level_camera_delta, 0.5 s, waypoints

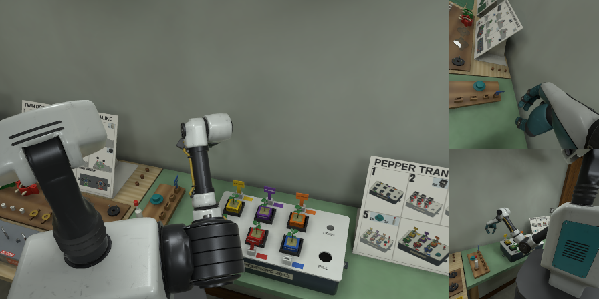R -124 800 946, -2 100 4, -51 -5 86, 19, tips 15 30 124, 24 64 125, 7 64 125, -10 41 66, -21 39 59. Base. Camera 997, -3 63 78, 100 6 0

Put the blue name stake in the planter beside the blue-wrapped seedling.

R442521529500448500500t500500500i500500500m500500500r500500500l500500500 B500500500
